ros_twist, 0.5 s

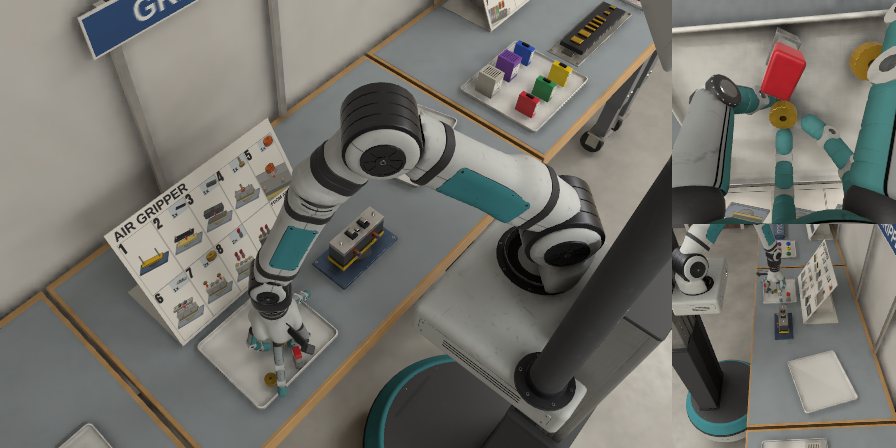R 399 320 21, 0 0 -100, 85 52 0, 35, tips 0 -25 145, 110 -36 132, 15 20 145, -15 21 146, -113 -37 129. Base. Camera -55 656 1217, 38 -44 -81, -74 -67 1

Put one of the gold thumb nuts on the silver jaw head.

twist: {linear: {x: 0.000, y: 0.000, z: -0.001}, angular: {x: 0.00, y: 0.00, z: 0.00}}
gripper: {position: 0.027}
thumb: {thumb_x: 0.000, thumb_y: 0.012, thumb_z: 0.001}
index: {index_x: 0.000, index_y: -0.002, index_z: 0.000}
middle: {middle_x: -0.008, middle_y: -0.009, middle_z: 0.001}
ring: {ring_x: 0.007, ring_y: -0.013, ring_z: 0.001}
little: {little_x: 0.000, little_y: 0.000, little_z: 0.000}
cmd_vel: {linear: {x: 0.000, y: 0.000}, angular: {z: 0.000}}
